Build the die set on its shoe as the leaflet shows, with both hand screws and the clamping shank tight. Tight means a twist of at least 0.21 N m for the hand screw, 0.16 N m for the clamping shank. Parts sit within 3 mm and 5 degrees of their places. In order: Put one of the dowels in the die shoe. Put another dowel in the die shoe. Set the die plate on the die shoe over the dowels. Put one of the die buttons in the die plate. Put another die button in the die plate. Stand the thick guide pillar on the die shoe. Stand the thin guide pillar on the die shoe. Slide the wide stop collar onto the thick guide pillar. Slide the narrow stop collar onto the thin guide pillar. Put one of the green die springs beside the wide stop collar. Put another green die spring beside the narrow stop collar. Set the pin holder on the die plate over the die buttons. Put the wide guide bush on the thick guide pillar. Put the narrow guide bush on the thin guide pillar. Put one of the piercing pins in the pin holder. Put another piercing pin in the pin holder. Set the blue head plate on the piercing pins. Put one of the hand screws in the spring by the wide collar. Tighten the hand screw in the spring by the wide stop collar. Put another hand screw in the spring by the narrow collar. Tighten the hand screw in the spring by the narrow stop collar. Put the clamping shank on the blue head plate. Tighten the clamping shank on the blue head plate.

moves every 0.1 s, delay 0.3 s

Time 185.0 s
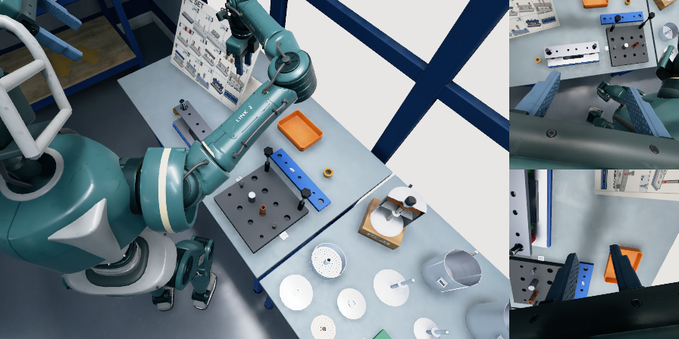C562 R486674433500600500548500588040e515613362 L411601370550585516530500405082e321594370

hold
hold
hold
hold
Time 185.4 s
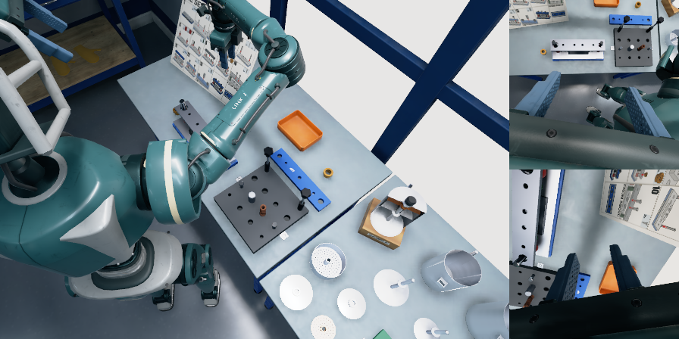C562 R476674438500600500540500592040e510613372 L407601369548585520539500408082e316594358

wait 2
R500503500e500503500 L500503500e500503500
R500510500e500510500 L500510500e500510500
R500518500e500518500 L500518500e500518500
R500524500e500522500 L500524501e499523501
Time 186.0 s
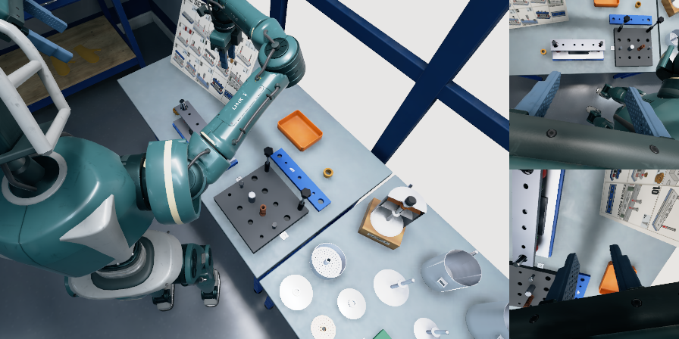C562 R476674438500600500540500592040e510613372 L407601369548585520538500408082e316594359

R500527500e500523501 L500526501e498524501
R500525500e500523501 L500525500e499523501
R500521500e500522500 L500521499e500521500
R500521500e500521500 L500521500e500521500
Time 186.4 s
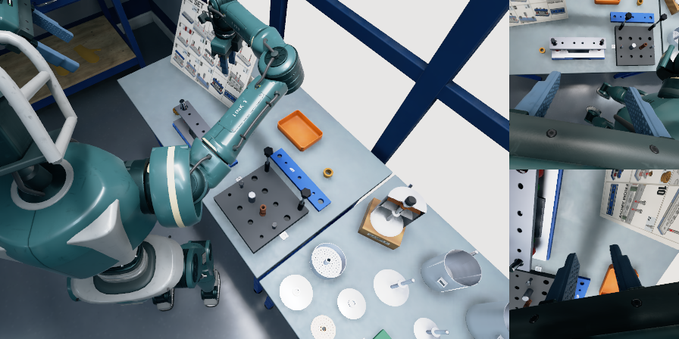C562 R476681438500600500540500592040e510619372 L407608369548585520538500408082e316600359

R500520500e500520500 L500520500e500520500
R500520500e500520500 L500520500e500520500
R500518500e500519500 L500517500e501519499
R500513500e499518499 L500513500e502517498
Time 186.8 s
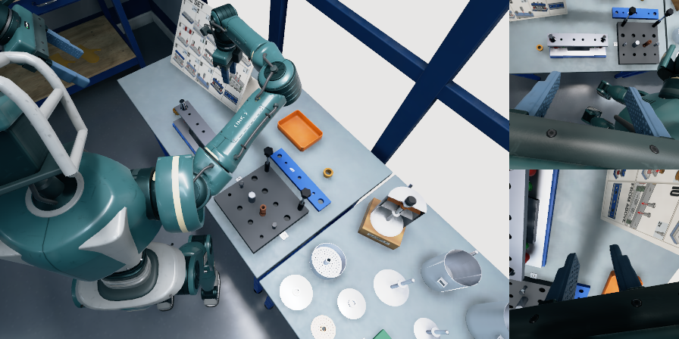C562 R476692438500600500540500592040e511631372 L407619369548585520538500408082e316612359

hold
hold
R500500500
hold
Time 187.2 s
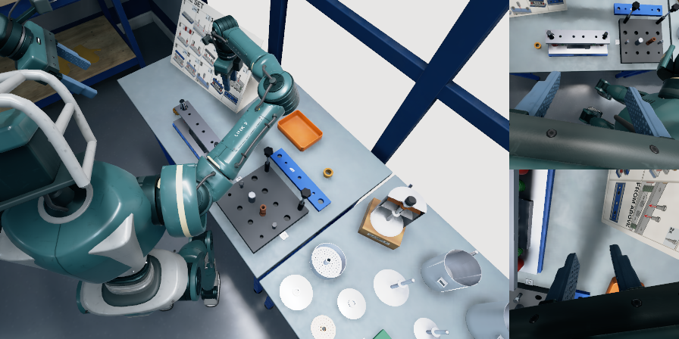C562 R476699438500600500540500592040e510638372 L407626369548585520539500408082e316619359

hold
R503502498500502504500
R506504496501504509500
R510508495502508517500
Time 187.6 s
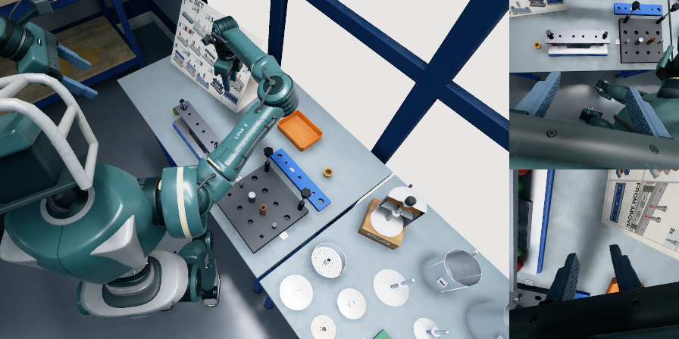C562 R476699438500600500540500592040e510638372 L407626369548585520539500408082e316618359

R513510495503512524500
R516512497505515530500
R518512501506516534500
R519512507507517535500
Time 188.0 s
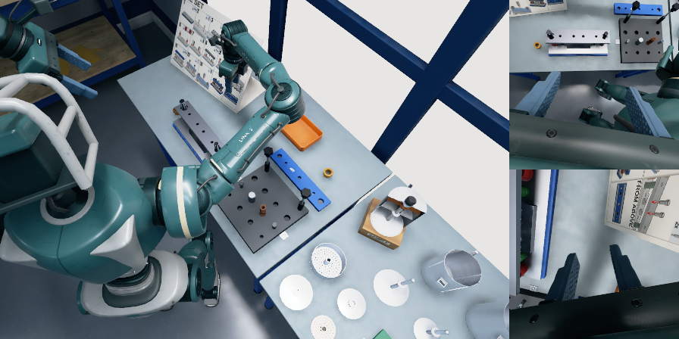C562 R478701437487599502546504589040e516641368 L407626369548585520539500408082e316619359

R518511514509518535500
R517508520510518534500
R516506523511517533500
R513504525511516531500
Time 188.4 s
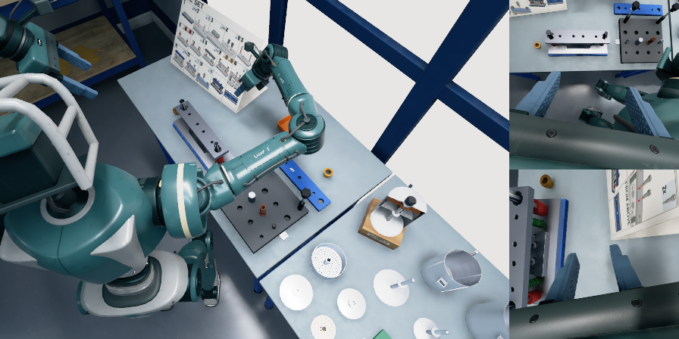C562 R485706437445582518559523577040e529655354 L407626369548585520538500408082e316619359

R510502524510514527500
R506500520508511519500e496510508
R503500514506507511500e496505507
R500499507503503506500e498505503
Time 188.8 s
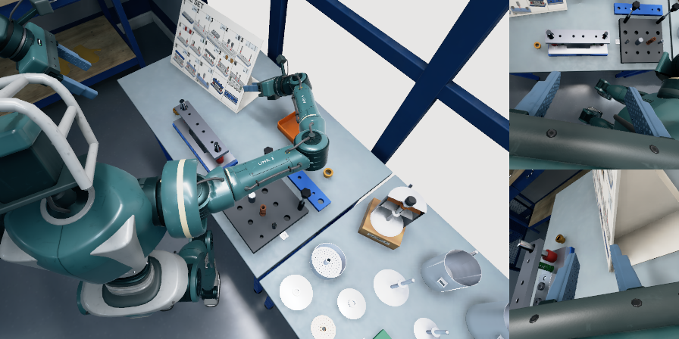C562 R492709448421539547561544566040e531666351 L407626369548585520539500408082e316619359

Re499502500
hold
hold
R495503503
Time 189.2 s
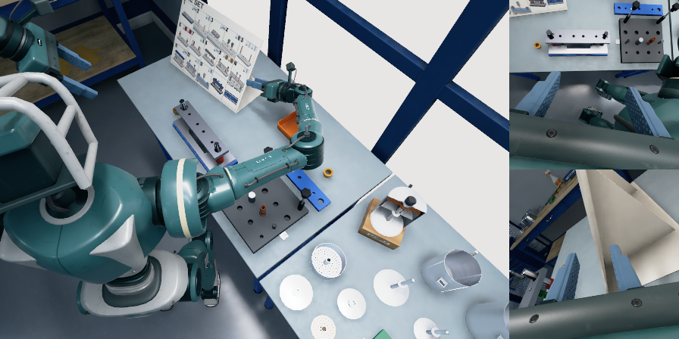C562 R494709453421524556560548564040e530668353 L407626369548585520539500408082e316619359

R490504508
R485506512
R483508513
R483508513
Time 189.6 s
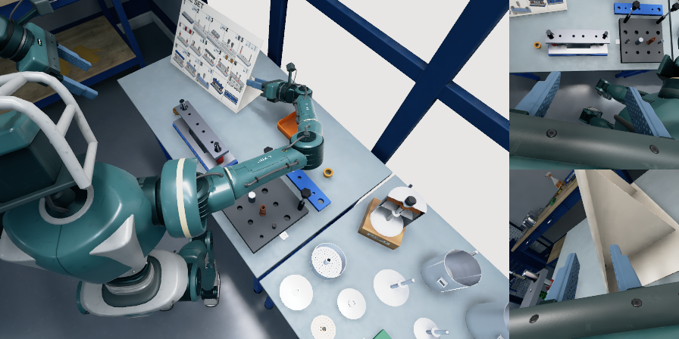C562 R492710454421523556560549564040e529668354 L407626369548585520539500408082e316618359

R484507512
R488505509
R493503506
hold
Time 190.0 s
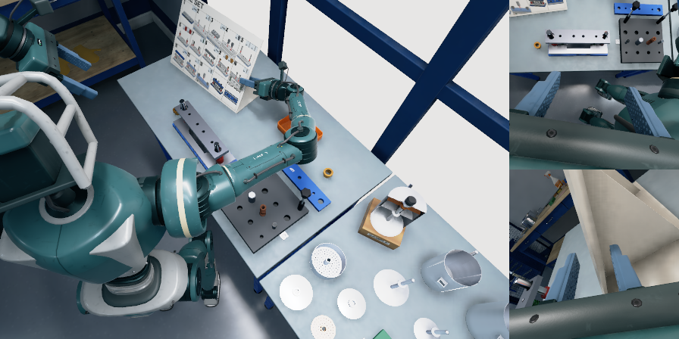C562 R486712458421523556560548564040e527670359 L407626369548585520539500408082e316618359

R499501501
R500500500500500500497
hold
R500500500500500500497
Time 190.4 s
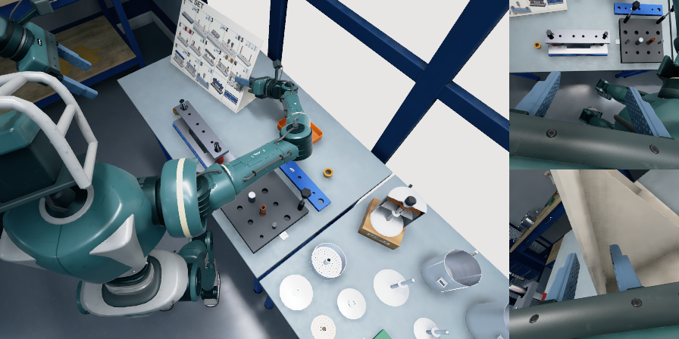C562 R483714461421523556560548564040e524671361 L407626369548585520539500408082e316618359

R500500500500500500497
hold
R500500500500500500497
hold
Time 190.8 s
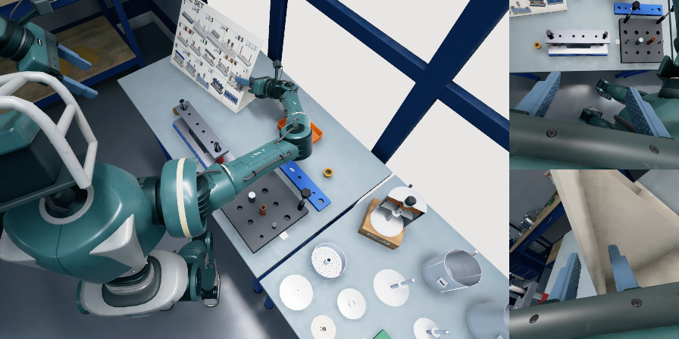C562 R483714461421523556560548564036e524671361 L407626369548585520539500408082e316618359

R500500500500500500497
hold
R500500500500500500497
hold
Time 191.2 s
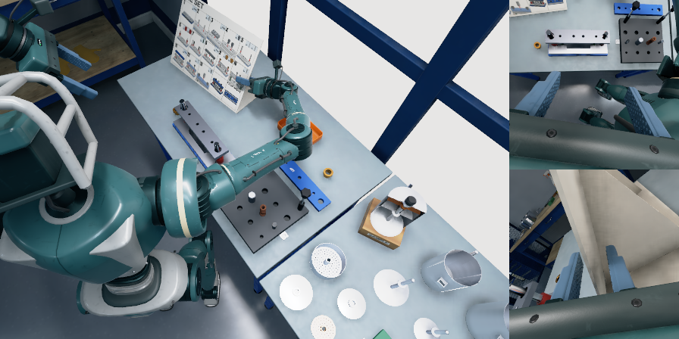C562 R483714461421523556560548564031e524671361 L407626369548585520539500408082e316618359

R500500500500500500497
hold
R500500500500500500497
hold
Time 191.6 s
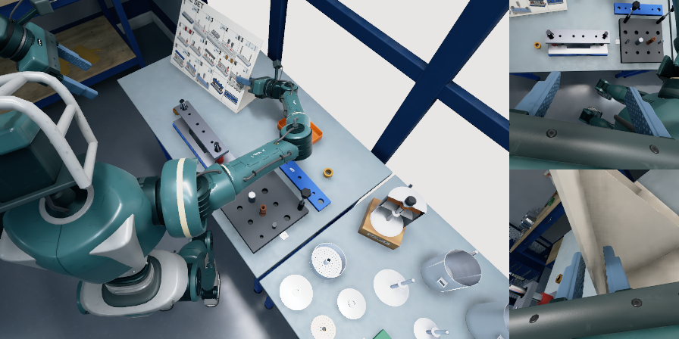C562 R483714461421523556560548564025e524671361 L407626369548585520539500408082e316618359

R500500500500500500497
hold
R500500500500500500497
hold
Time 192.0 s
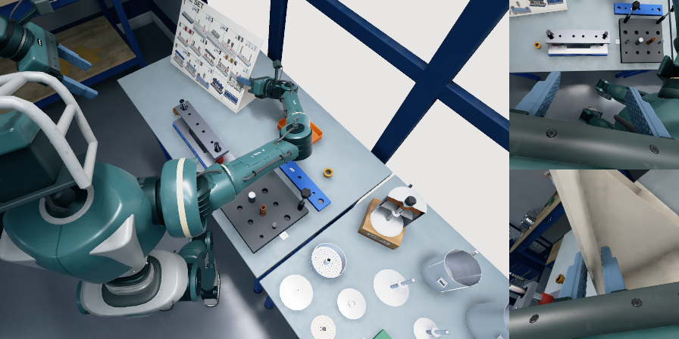C562 R483714461421523556560548564019e524671361 L407626369548585520539500408082e316618359

R500500500500500500497
hold
R500500500500500500497
hold
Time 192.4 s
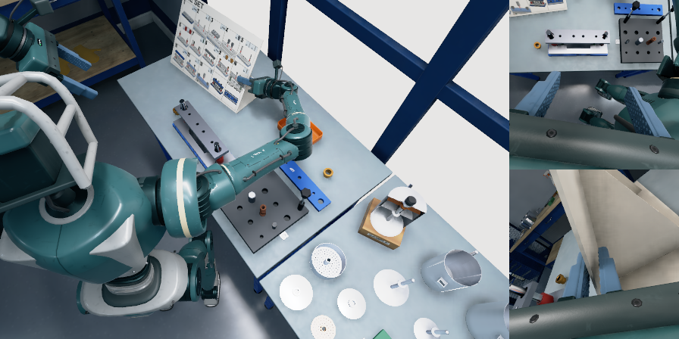C562 R483714461421523556560548564013e524671361 L407626369548585520539500408082e316618359

R500500500500500500497
hold
R501501500
R500501500501499499506
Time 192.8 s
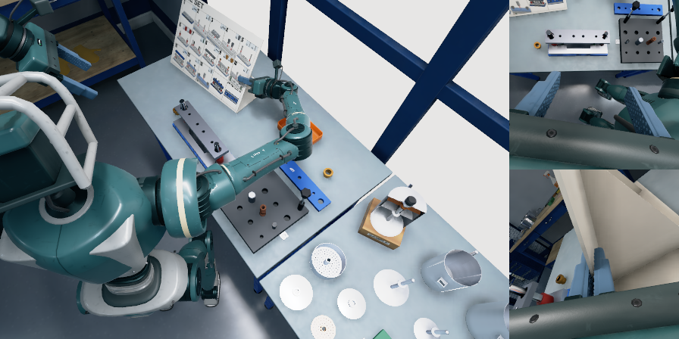C562 R483714461421523556560548564003e524671361 L407626369548585520539500408082e316618359

hold
hold
hold
hold
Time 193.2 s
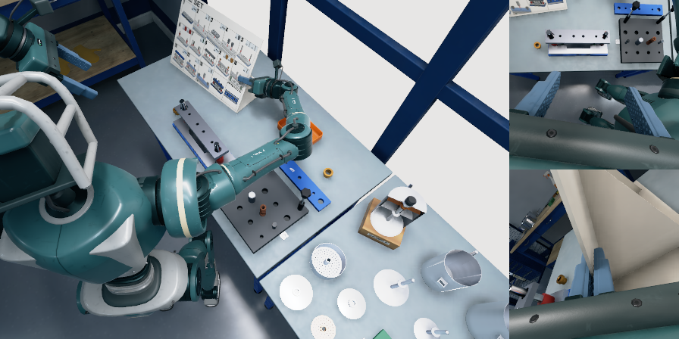C562 R483714461421523556560549564003e524671362 L407626369548585520539500408082e316618359

hold
R506501497
R511501495
R517501494501498499500
R519501493
R519501493501498499500
R519501493501498499500
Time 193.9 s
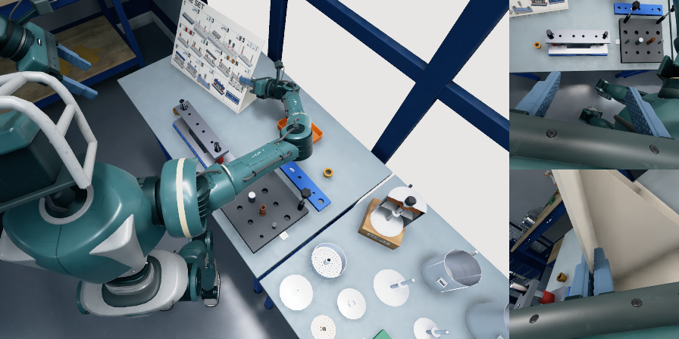C562 R485714460420523556559549564003e525671361 L407626369548585520539500408082e316618359

R520501493
R520501492501499499500
R521501492501498499500
R520501493
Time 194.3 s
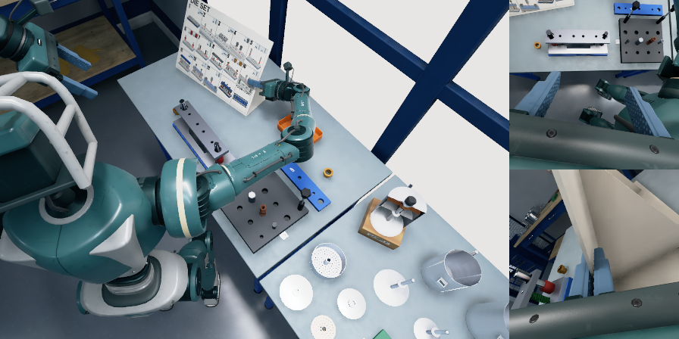C562 R493714457418523553557549566003e525672360 L407626369548585520539500408082e316618359

R517501494501499499500
R514501495501499499500
R508501497
hold
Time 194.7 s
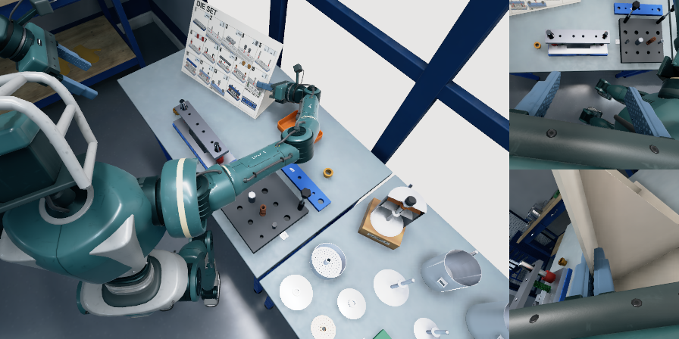C562 R501714454417523551555549568003e525673360 L407626369548585520539500408082e316618359

hold
R500501500501500499527
hold
hold
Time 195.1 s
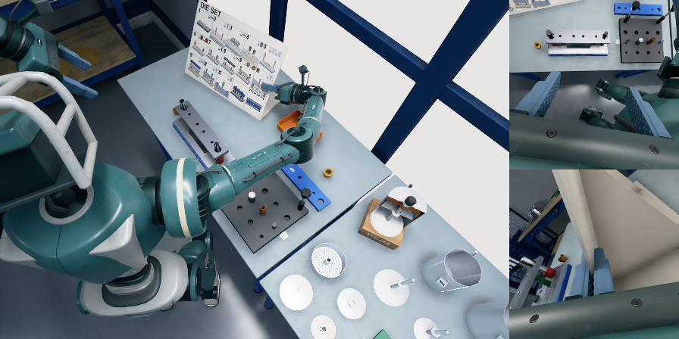C562 R505714452417523550555549568003e525673360 L407626369548585520539500408082e316618359

hold
hold
hold
R501499500
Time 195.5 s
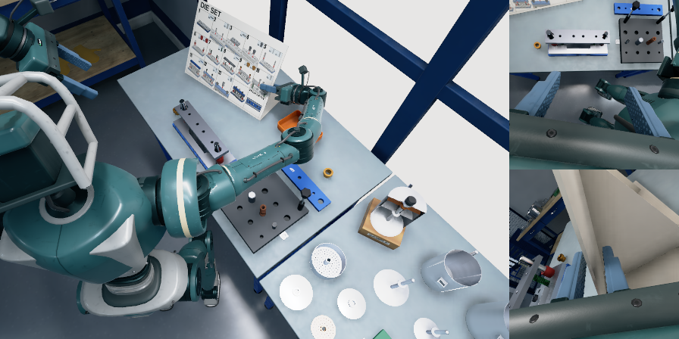C562 R505714452417524550555548568027e525673360 L407626369548585520539500408082e316618359

R506498497
R512497493
R519495489
R523494486
R520494488
